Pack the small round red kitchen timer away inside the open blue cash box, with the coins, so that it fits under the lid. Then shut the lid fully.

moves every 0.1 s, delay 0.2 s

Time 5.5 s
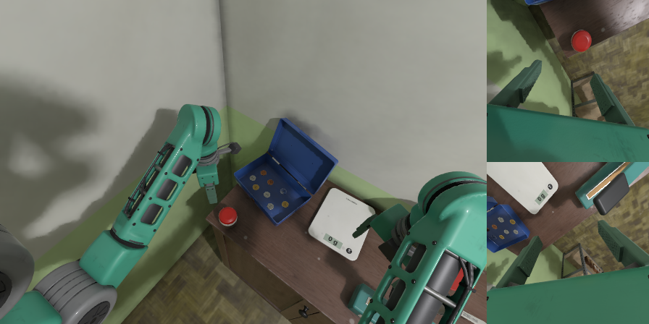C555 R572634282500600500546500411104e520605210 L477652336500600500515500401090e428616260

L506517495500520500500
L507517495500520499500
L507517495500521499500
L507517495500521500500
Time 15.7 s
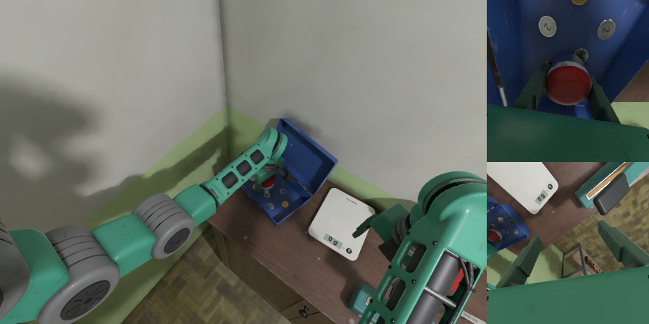C555 R571634282500600500546500411104e520605210 L521698363500600500420500440061e458617294

hold
hold
hold
hold
hold
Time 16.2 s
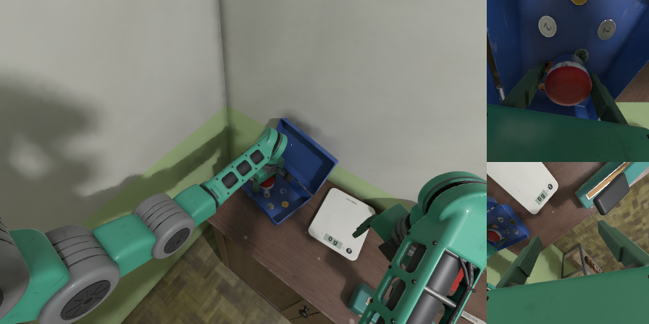C555 R571634282500600500546500411104e520605210 L521698363500600500420500440080e458617294

L500499500
L500495500
L500489499
L500482499
L500477499
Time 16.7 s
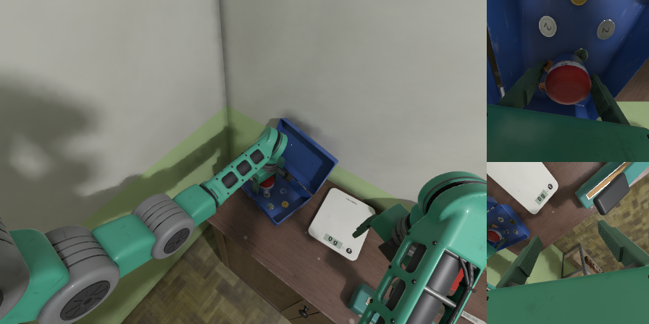C555 R571634282500600500546500411104e520605210 L521697363500600500420500440080e458617294

L501473501
L501471501
L502471502
L502473501
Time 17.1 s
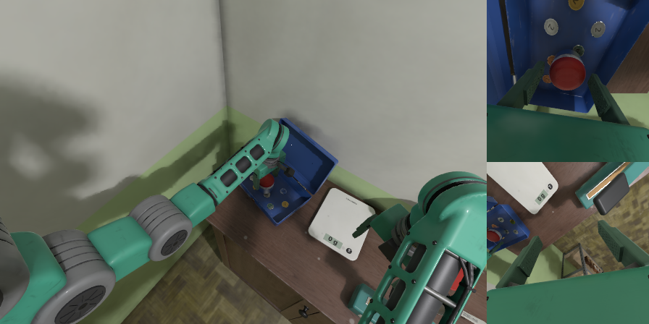C555 R571634282500600500546500411104e520605210 L521688363500600500420500440080e457617293

L501479501
L501485500
L500492499
hold
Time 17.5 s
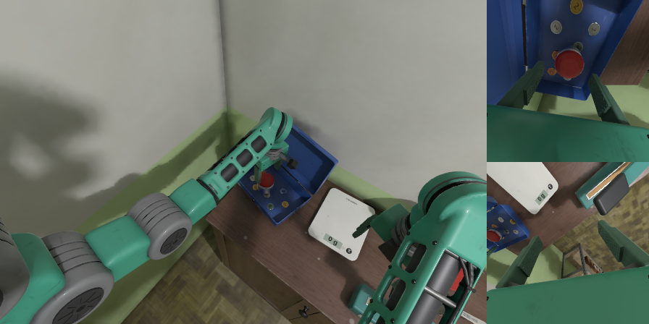C555 R572634282500600500546500411104e520605210 L521679363500600500420500440080e458615293

hold
hold
L501496500501500499460
L502491500
L503486499502500498500
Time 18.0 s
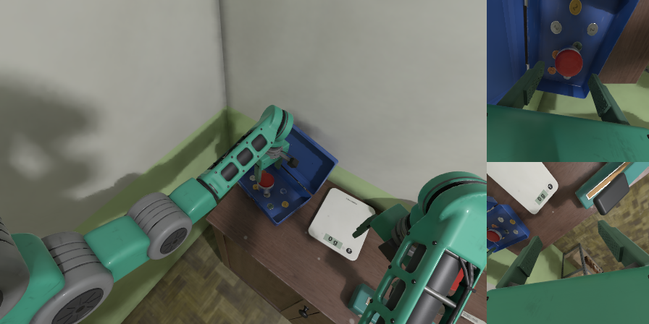C555 R571634282500600500546500411104e520605210 L521677363500600500420500440080e458614293

L504483500502500497500
L504480499502500497500
L505479500502500497500
L508475500503500496500
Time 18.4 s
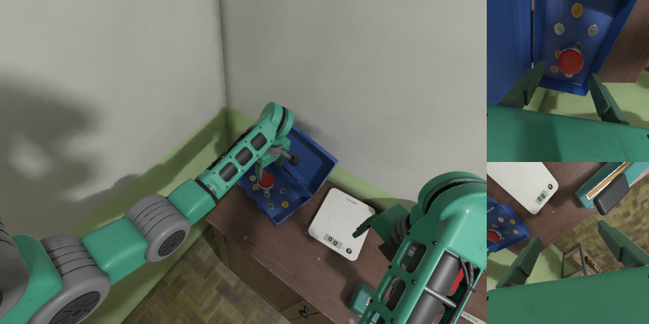C555 R572634282500600500546500411104e520605210 L522672363503600502420504440075e457614292

L509475500503500496500
L511473501503500496500
L513473502503500496500
L516472503503500495500
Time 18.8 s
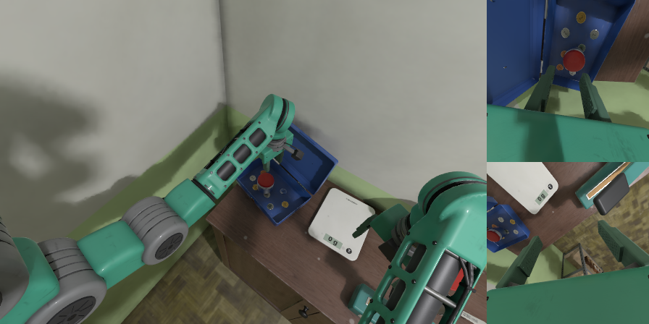C555 R571634281500600500546500411104e520605210 L525663363508600506421510440040e456614291

L519472504503500495500
L521474505503500496500
L523474506504500496500
L524477507504500495500
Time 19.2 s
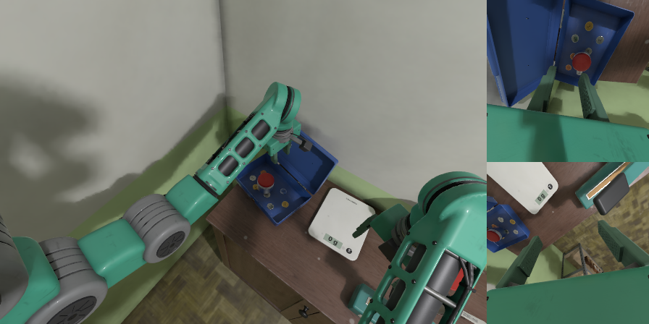C555 R571634281500600500546500411104e520605210 L531653364514599510421517441040e458612291

L524480509503500495500
L524484511503500496500
L525487512503500496500
L524493512503500496500
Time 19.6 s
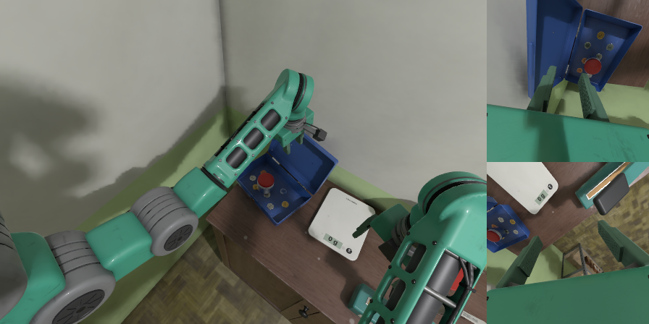C555 R571634281500600500546500411104e520605210 L540644366520597514423524441040e462608294

L522498511503500496500
L519501511503500496500
L517504511503500496500
L513504510
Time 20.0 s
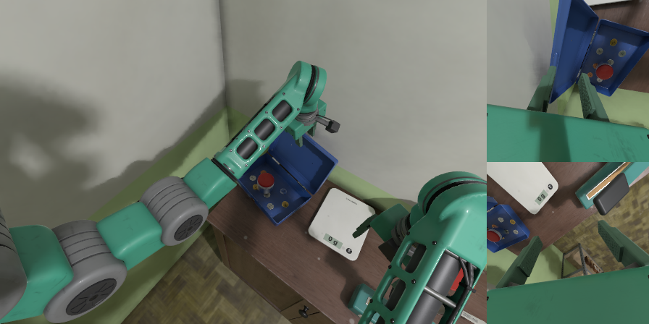C555 R571634282500600500546500411104e520605210 L549640371524595518424530443040e467605297

L511503508502500498500
L506502505
hold
L500501500
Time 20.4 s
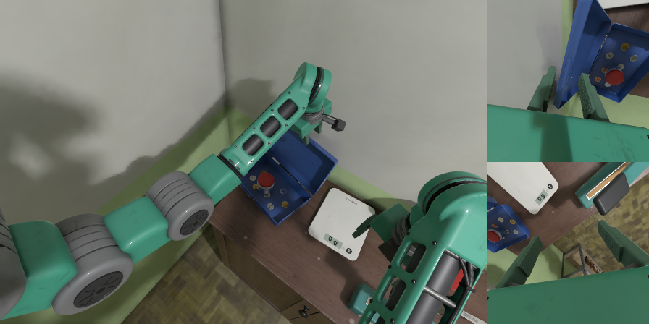C555 R572634282500600500546500411104e520605210 L555642375528594521425534443040e470603299

hold
hold
L501502501
L501506502
L502510502
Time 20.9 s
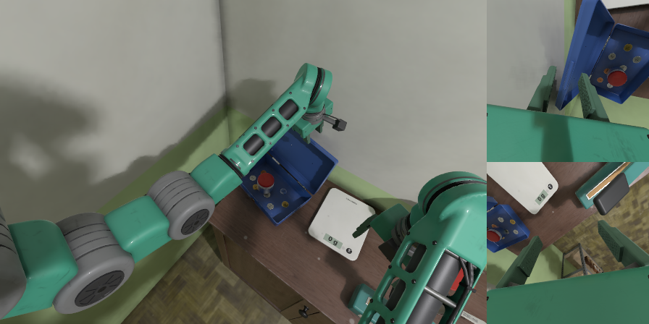C555 R571634282500600500546500411104e520605210 L555642375528594521425535444040e470604299

L503513503
L504515503
L504517503
L504516503
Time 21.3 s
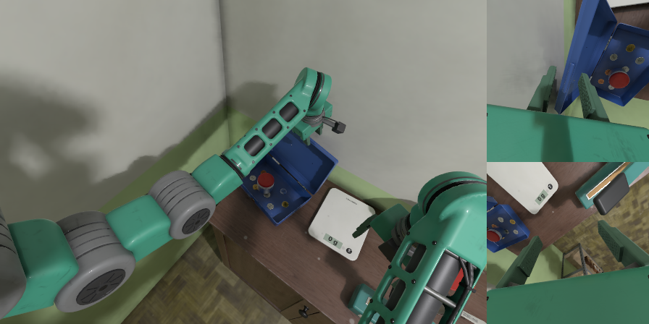C555 R571634282500600500546500411104e520605210 L556646376528594521425535444040e470604300

L504515503
L503512503
L502509501
L500504500
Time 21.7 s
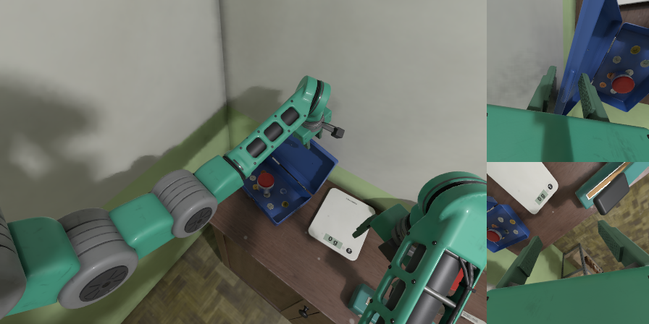C555 R572634282500600500546500411104e520605210 L558652377528594521425535444040e471604300

L498500498500500499500
L495498497
L493497495
L492497495501500500500
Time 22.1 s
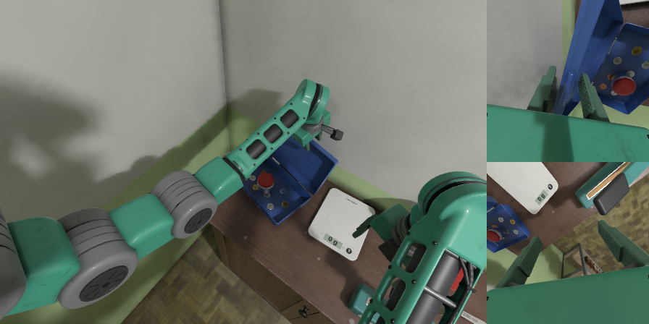C555 R572634282500600500546500411104e520605210 L558654377529593521426536444040e471605300

L492496494
L491497492
L490496492500500499500
L489497491
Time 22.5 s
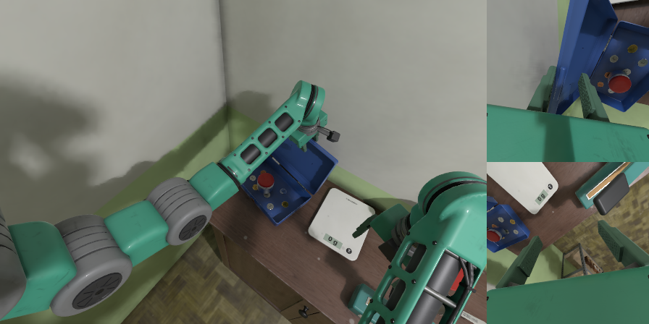C555 R571634281500600500546500411104e520605210 L555652375529593522426536444040e468607298

L488498491500500499500
L487499491
L486500490501500499500
L485500489
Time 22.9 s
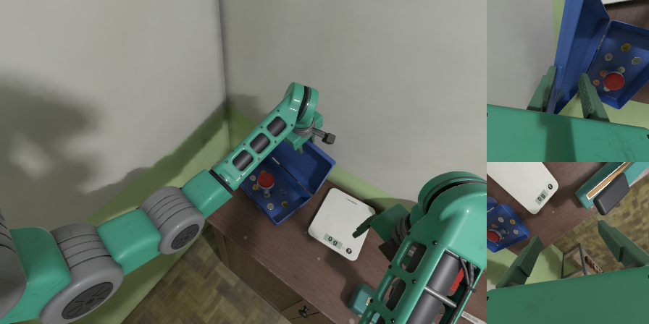C555 R572634282500600500546500411104e520605210 L551651372530593522426538444040e464611295

L485501489
L485502489500500500500
L486502489e486505488
L486503488500500499500
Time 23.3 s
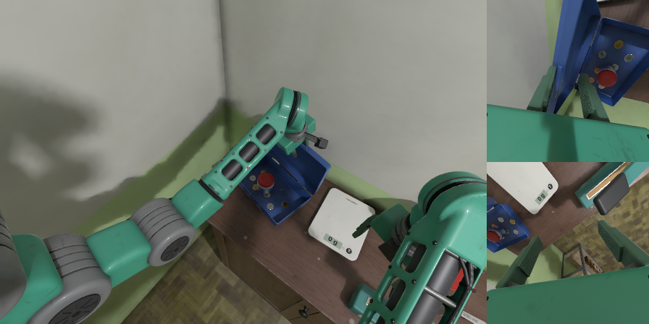C555 R572634282500600500546500411104e520605210 L545650368531592523427539445040e459615290

L486504489
L486505489500500500500
L486506488500500500500
L486507488
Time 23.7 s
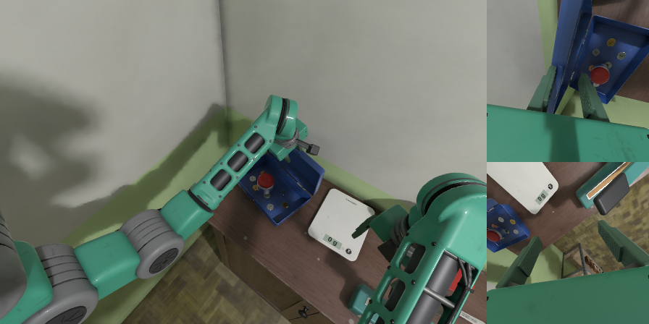C555 R571635282500600500546500411104e520605209 L540651364533591524427541445040e454618286

L487508489500500500500
L489509490500500500500
L490509491500500500500
L490511491500500500500
